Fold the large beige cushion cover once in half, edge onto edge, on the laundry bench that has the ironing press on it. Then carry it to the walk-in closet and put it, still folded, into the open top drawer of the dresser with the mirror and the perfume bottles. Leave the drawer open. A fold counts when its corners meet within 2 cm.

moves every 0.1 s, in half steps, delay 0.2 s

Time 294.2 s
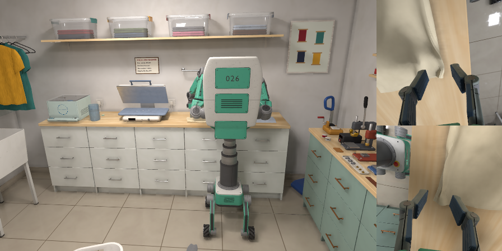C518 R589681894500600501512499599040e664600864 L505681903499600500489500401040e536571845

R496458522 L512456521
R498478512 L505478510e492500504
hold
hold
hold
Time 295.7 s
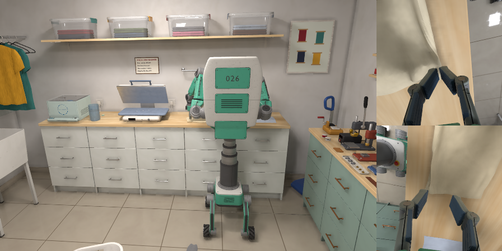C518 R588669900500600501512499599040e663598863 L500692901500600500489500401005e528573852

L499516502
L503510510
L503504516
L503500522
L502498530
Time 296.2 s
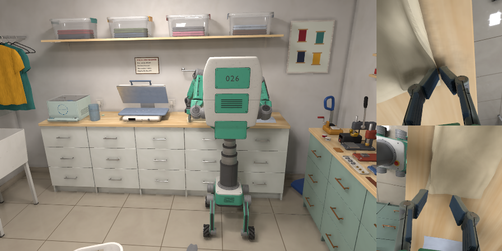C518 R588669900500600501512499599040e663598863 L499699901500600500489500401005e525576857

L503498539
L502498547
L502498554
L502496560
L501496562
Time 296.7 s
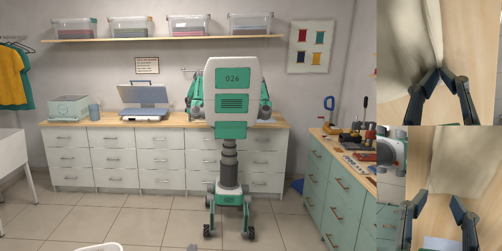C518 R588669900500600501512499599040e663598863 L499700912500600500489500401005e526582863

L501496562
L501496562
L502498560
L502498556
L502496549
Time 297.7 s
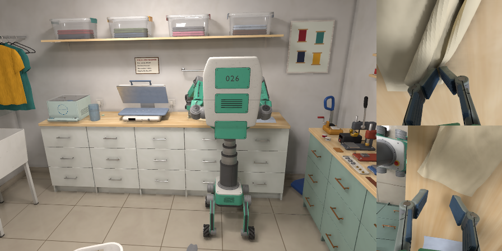C518 R588669901500600501512500599040e663598863 L499699941500600500489500401005e525595875

L518424455
R503496497 L521424435500500500535
L520430420
L519436416
L518446419
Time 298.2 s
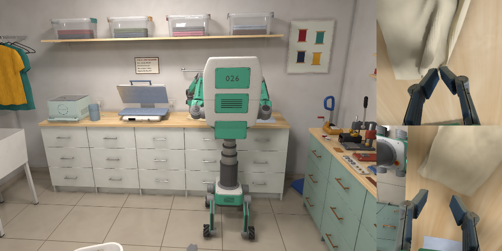C518 R588669900500600500512500599040e663598863 L503681931500600501489501401008e531580860

L515458427e526470444
L512472441
L511482457
L506490477
hold
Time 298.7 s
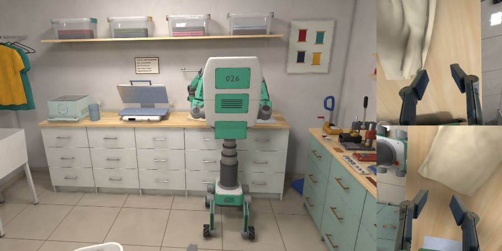C518 R588669900500600500512500599040e663598863 L507670913500600501489501401040e537571845

hold
hold
R496502494500504500500 L500502506500506500500
R488510487500510500500 L498508516500514500500
R479520482500518500500 L496520530500522500500
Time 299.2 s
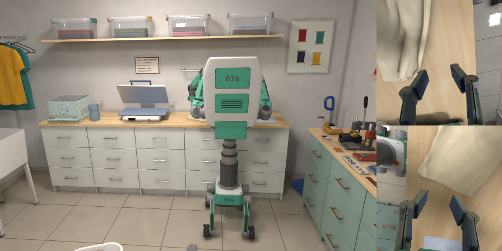C518 R588669900500600500512500599040e662598863 L507669911500600500488500401040e537571844

R472528477500524500500 L494526540500530500500
R466530475500528500500 L492530546500536500500
R466530475500528500500 L490530545500536500500
R469530474500526500500 L491530543500534500500
R471528475499524502500 L494528540500532500500
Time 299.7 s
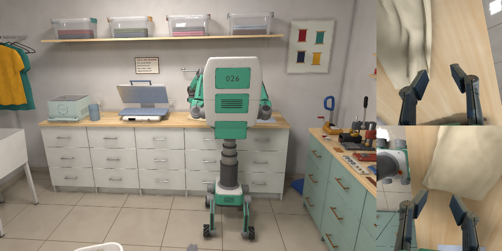C518 R580676895500600500532500595040e654599863 L505676921500600500463500407040e528576855

R479520482499520502500 L498518531502524501500
R488512487500512500500 L500510519502514501500
L500500506502508501500
L503498499
L503496497
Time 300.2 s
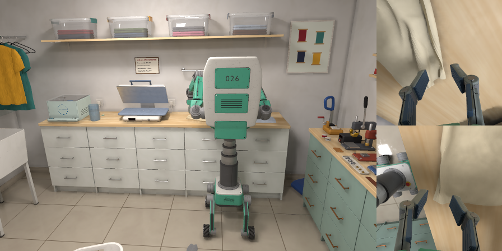C518 R574683891500600500548500588040e649599863 L503683930500600499443499418040e523580862

hold
R501500498 L501500496
R501518498 L501516492
R503538499 L502536488500498500500
R504554499e489524513 L501552485
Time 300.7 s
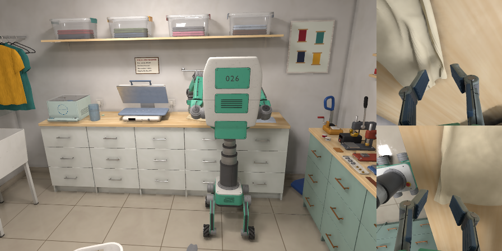C518 R574683891500600500548500588040e649600864 L503683930500600500443500418040e523581862

R504560501e487526512 L501558485500498500500
R503554499 L502554484
R503542497 L501540485502498501500
R503526499 L501526490
R503514499501500503493 L502512494500500500493
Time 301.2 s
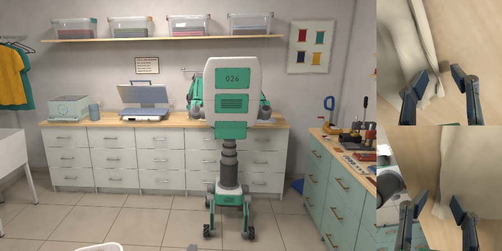C518 R574698891500600499548500588040e646606866 L503698926500600499444500417040e522585867

R504506501 L505506498
R505506504500500500485 L506506502500500500486
R506506506 L505504504
R506504506498500499479 L505504504497500501492
R506504506 L504502506
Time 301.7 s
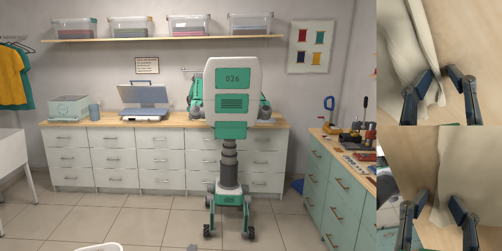C518 R575701892500600501548500588038e646607867 L504701926500600501444501417025e522586868

R506504506500498500490 L504502506497500501492
R507504509502500501490 L506502506
R507502509500500500496 L507502505500500500495
R507502509500500500500 L508500507
R506504506 L506502506
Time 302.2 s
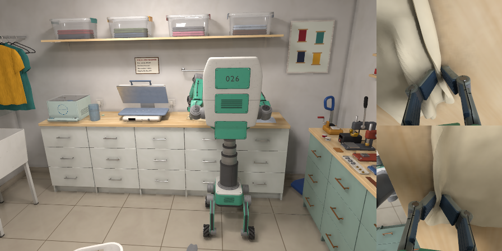C518 R576701894500600500548500588010e647608868 L505701928500600500444500417010e523588869

R505504504 L505502504
hold
hold
hold
hold
hold
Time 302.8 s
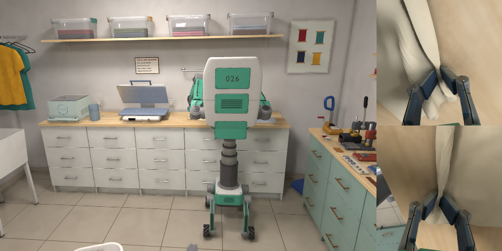C518 R576701895499600500548500588006e647608868 L506701929500600500444500417006e523588870

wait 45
R503498499 L503498499
hold
hold
R501500498500500500495 L501498498
R501498498 L501496498
hold
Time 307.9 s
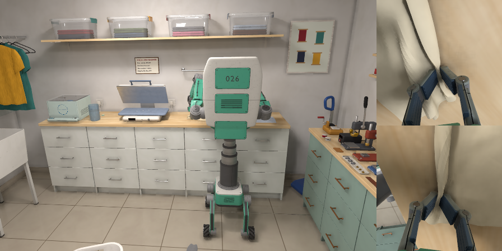C518 R576701896500600500548500588006e648608868 L506701929500600500444500417006e524588869

R503498499 L503498499500500500495
hold
hold
L501498498
R501500496500500500515 L501498498500500500514
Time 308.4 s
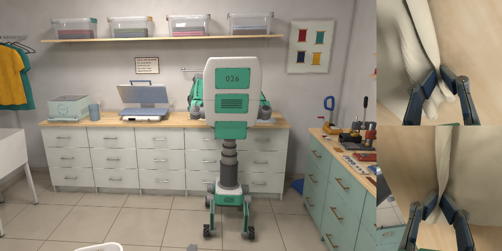C518 R576700896500600500548500588004e648608868 L506701930500600500444500417006e524588869

R501500498500500500504 L501500496500500500504
hold
hold
R503498499500500500491 L501500498499500502495
R501498496500500500495
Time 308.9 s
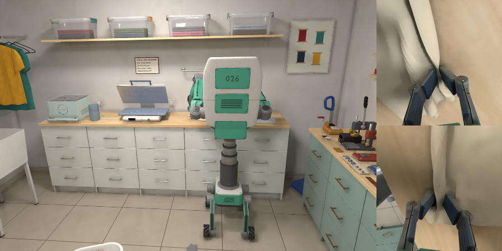C518 R576701896500600500548500588007e647608868 L506701929501600500444501417006e523588869

hold
hold
hold
hold
hold
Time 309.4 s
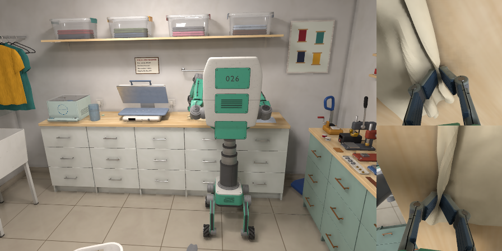C518 R576700895500600500548500588004e647608868 L506700930500600500444500417003e524588869

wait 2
R504494506503498499500 L500494500503498499500
R507484515505496498500 L501484504505494498500
R511464529510492497500 L502464511508488496500
R513444541512488496500 L502444518512484496500
R516434546515488495500 L503434520515482493500
R517432548517488493500 L503432520515482493500
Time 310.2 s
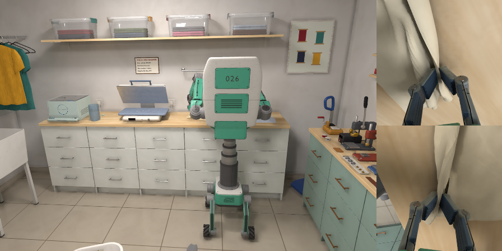C518 R578696901502600505543495590004e648606867 L506696932502600505450505414003e523586868

R516432550517486493500 L503432522515482493500
R514434550515486493500 L505432523517482493500
R514434550515488493500 L507432524515482493500
R516436552517488493500 L506434525515482495500
R517436555517488495500 L505436529515484495500
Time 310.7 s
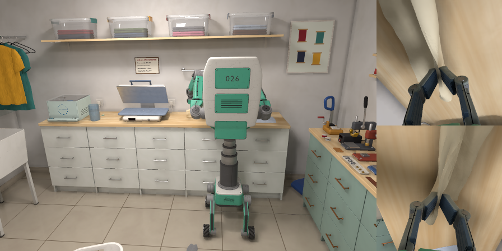C518 R582676916506598521530478593004e649599863 L507676939507597521468522408003e522577858

R516438557514488496500 L506438532514488496500
R515440558512490496500 L507440534512490496500
R515444560512492496500 L511442536512490496500
R513444560511492498500 L510442538511490498500
R515444560513490498500 L510442538511492498500
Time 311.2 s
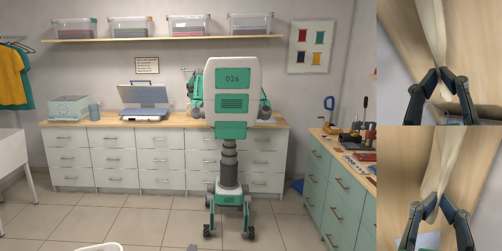C518 R585661931507594532520467592004e649598862 L508662948507594533479534408003e524575854

R517444561513490498500 L510444538511492498500
R515450554511492498500 L508450531511490498500
R510478525507492498500 L506478502507490498500
R506510489504492499500e511494498 L502508471
R501534460500496500500 L499532449499496502500
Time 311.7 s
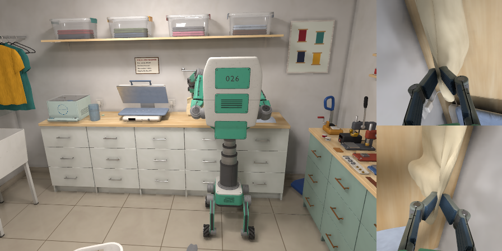C518 R588649947506591542511458590004e646600863 L510649957506590542489543410003e527574854

R497546442495498502500 L496546439493498502500
R497554437490500503500 L494554439491500501500
R494556439487500502500 L494558439489500500500
R494558439485500501500 L494556439487500502500
R494558439485500501500 L494556439484500503500
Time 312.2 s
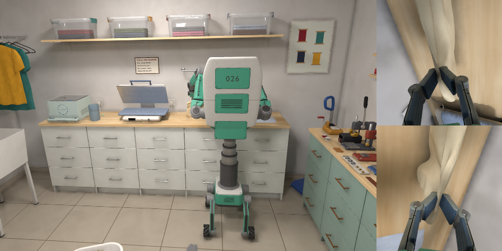C518 R587662934504593537510462592004e652597862 L508662942504593538490538408003e527571848

R495558441482500502500 L495558441482500502500
R497560442482500502500 L497560442480500502500
R497560444480500502500 L495560443480500503500
R495560441480500503500 L495558441480500503500
R495558441480500503500 L495558441482500502500
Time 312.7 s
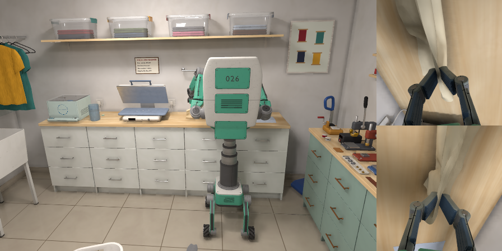C518 R586679918503597522510477597004e655601864 L507679926503598522489522403003e528573851

R495558441482500502500 L495558441482500502500
R493556440482500502500e497524514 L493554440482500502500
R493550440482500502500 L493548440482500502500
R496538446487500502500 L496540446487500502500
R497530454491500501500 L497528454490500503500
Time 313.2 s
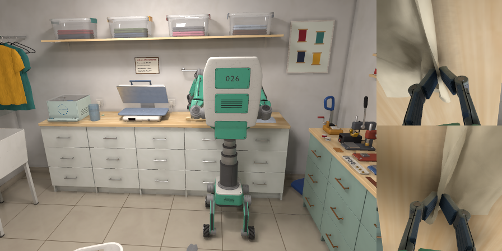C518 R584695902501600505511495599004e655607868 L505695910501600505489505401003e528576856

R499518468493500502500 L499516468493500502500
R500508481496500501522 L498508480496500501522
R501502490497500501500 L500504489
hold
L503498499
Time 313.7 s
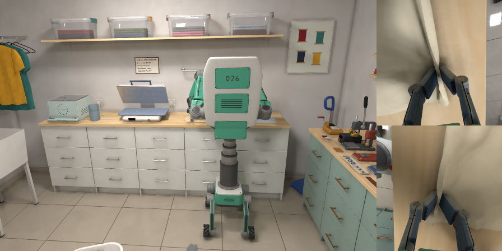C518 R583700895500600500511500599012e655609869 L504700903500600500489500401008e527577858

hold
hold
L501496498
R500492494 L500490494
R500482489 L501482490
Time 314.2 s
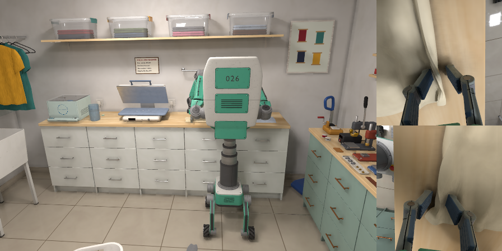C518 R583700895500600500511500599026e656609869 L504700903500600500489500401026e527577858

R500464489 L501464490
R500448494500500500514 L503448492500500500514e523486472
R500436500 L506434500e527484465
R497428509 L510428508
R495426515 L512426513
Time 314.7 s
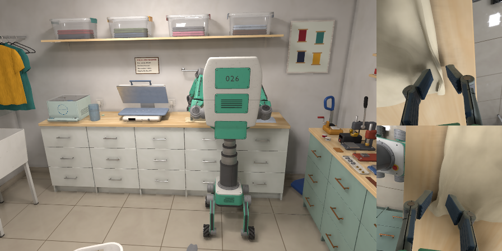C518 R583690894500600500511500599026e657604866 L505690902500600500489500401026e531573850

R492432516 L514432514
R493448514 L513448511
R496464511 L509464510
R498480506 L504480506
hold
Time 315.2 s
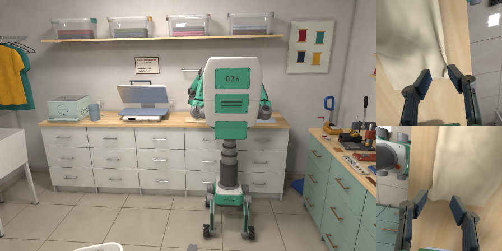C518 R581675898500600499511501599040e656600864 L508675906500600500489500401040e536570843

hold
hold
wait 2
R506502513 L494502511500502500505
R510508533 L485508524500504500507
R514518558 L473516548500508500500
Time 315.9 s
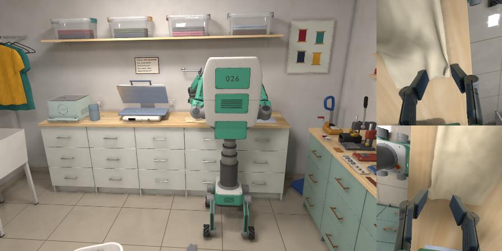C518 R581674898500600499511501599040e656600864 L507674906500600500488500401040e536570843

R515524577 L463522563502510501505
R518528587502500501500e477544522 L458526570502512501500
R520526588 L456526571502512501504
R520522581 L458522566502512501500
R517522572503500499500 L465520558502510501500
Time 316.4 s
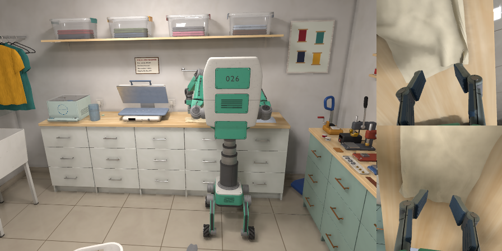C518 R584680918500600499511501599040e653609869 L498681922500600499480499402054e527576856

R514516551 L477514541502508501500
R509508529 L485506524
R505500510 L495498509502502501500
L500496500502502501504
hold
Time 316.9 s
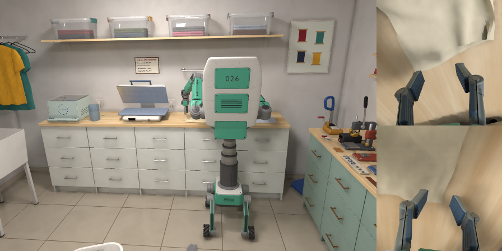C518 R587685933500600500511500599040e647620872 L490685934500600500473500404055e519585867

L503496497
hold
hold
L501496498500500500497
hold
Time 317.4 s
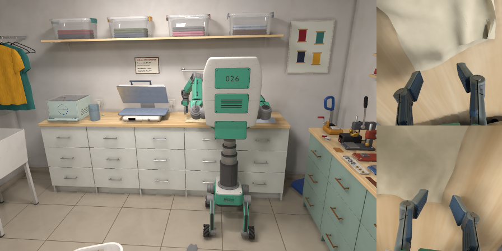C518 R587685933500600500511500599040e647620872 L490685934500600500472500404059e518585867

hold
L503496497
hold
hold
L503510499502500501500
L503528499502500501497
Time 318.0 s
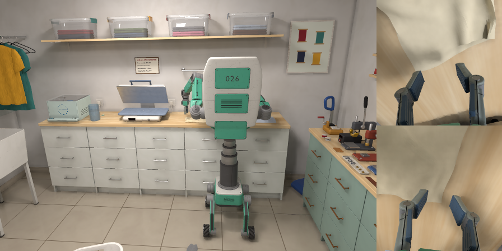C518 R587685933500600500511500599040e647620872 L490685934500600500472500404056e518585867

L503546499502502501500
L503552499
L503546497503502499500
L503534497
R503496497 L501522496
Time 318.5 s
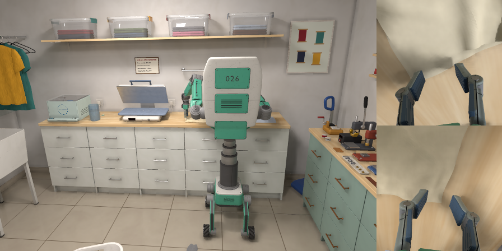C518 R587685933500600500511500599040e647620872 L490697934500600502471502404053e517590871

L501512498
hold
L501504498502500501504
hold
L501504498500500500508
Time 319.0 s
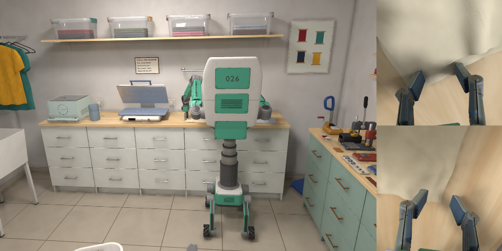C518 R587685933500600500511500599040e647620872 L490700934500600502471502404053e516591873

L500504500500496500500
L499502502502492501504
L501504504502492501500
L501502503500492500503
L501504504500492500500
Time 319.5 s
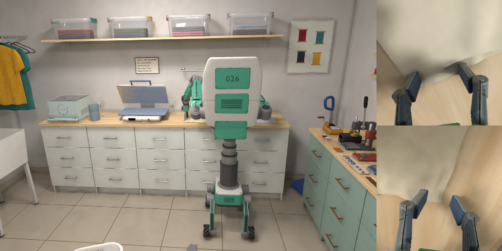C518 R587685933500600500511500599040e646620872 L490701935500600502475502403065e517592873

L501504504502494501500
L501504504502494501500
L501504504500492500500
hold
hold
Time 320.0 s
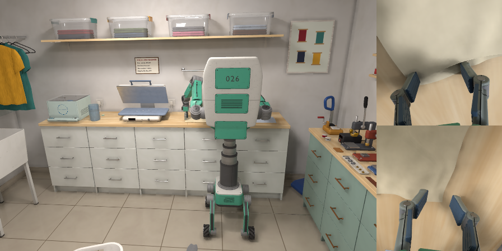C518 R587685933500600500511500599040e646620872 L490701937500600501481501402070e518593874

L501504498
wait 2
L501490498
L504474501502500501490
L518454515502498501500
L535440527500494500476
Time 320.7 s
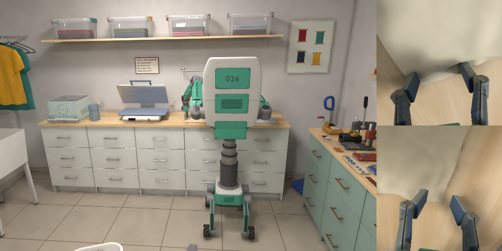C518 R587685933500600500511500599040e646620872 L490700937500600501482501402069e518592874

L547442540500492500500
L550456543500490500471
L539472533498492499500
L525482519
L512490508
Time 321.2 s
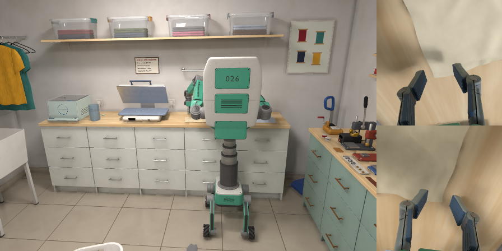C518 R587685933500600500511500599040e647620872 L500687946500600501488501401040e525594874

hold
hold
L501496496
R501500498 L501498496
R503512499 L501510496500498500500
R502528501497500501500 L501526498497498501500
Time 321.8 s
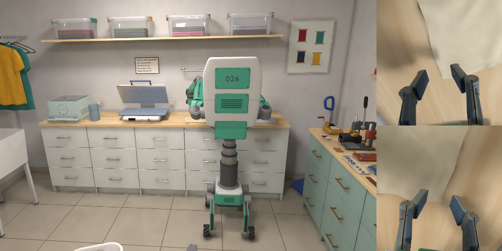C518 R587685933500600500511500599040e647620872 L502686948500600501489501401040e526594874

R502544505495500502500 L499540497496500501500
R502554505496500501500 L499548497494500500500
R502548501 L499544497
R501536498498498499500 L501534496
R501524496 L502522494
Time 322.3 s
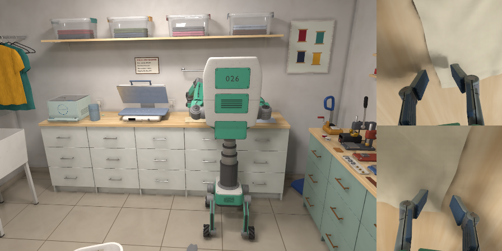C518 R587697935500600497511503599040e645628874 L501698948500600497490497401040e525601879

R502514494499500502491 L501510496500500500491
R503504492 L500502494
R502506488500500500482 L500504489499500502482
R501506485 L500504487
R502504488500500500490 L501504490502500501490
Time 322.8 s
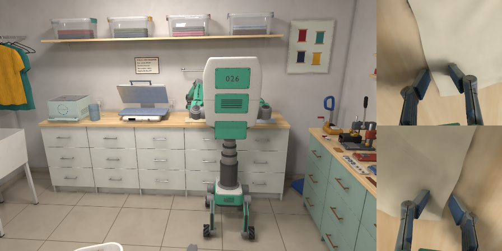C518 R587701934499600497510503599022e645629875 L501701947500600496490496401022e525602879

R501504485 L500502487
R501504485500500500493 L499502485500500500493
R501504485500502500493 L498502487500500500494
R500504487 L500502487
R501504490 L500502489
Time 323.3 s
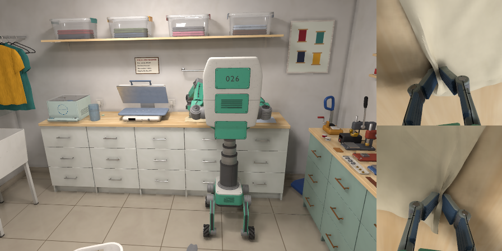C518 R587701931499600497511503599005e647628875 L501701945500600497490497401005e525600878

hold
R502504494498498499490
hold
R501504496500500500500
hold
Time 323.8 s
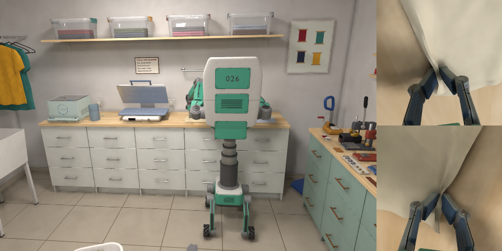C518 R587701930499600497510503599004e647627875 L501701944500600497490497401005e525599878

hold
hold
hold
hold
hold
hold
L501498498
hold
L501498498
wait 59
L501496498500500500504
hold
L503498499
L503498499500500500495
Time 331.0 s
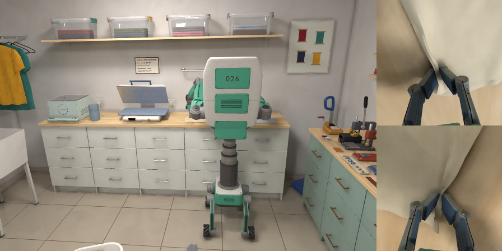C518 R587701930499600497510503599004e648627875 L501701944500600497490497401005e525599878

hold
hold
hold
hold
hold
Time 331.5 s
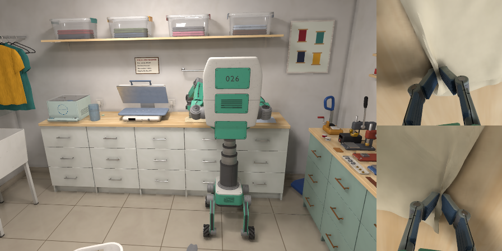C518 R587701930499600497510503599004e648627875 L501701944500600497490497401004e525599878

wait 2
R503496492498500499500 L501492492
R503488486496500499500 L501486485496500501500
R502470477494500500500 L500468477491500501500
R502452471489500502500 L499452468489500502500
R502438465487500502500 L499438460487500502500
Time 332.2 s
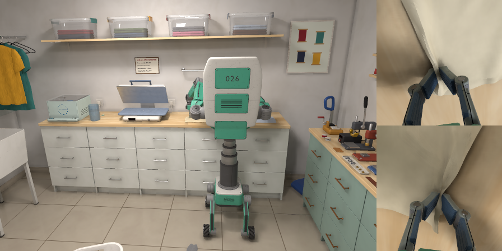C518 R587699929500600495510505599004e648627875 L501699942500600494490494401004e525598877

R503432461485500501500 L501432456484502503500
R503430461483500500500 L501430456484502503500
R503430461482500502500 L503430456482500502500
R505430462480500502500 L505428457480500502500
R509430463480500502500 L506428458480500503500
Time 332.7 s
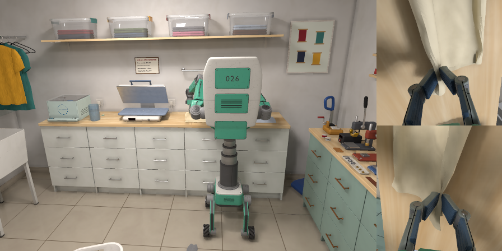C518 R587681919498598480510520597004e651618872 L501681930498598480490480403004e529588869

R512430466480500503500 L510426459478500503500
R514428467478500503500 L512426460478500503500
R514428467476500502500 L513428462478500503500
R513432469478500501500 L513432464478500503500
R514442473482500502500 L513440470480500502500
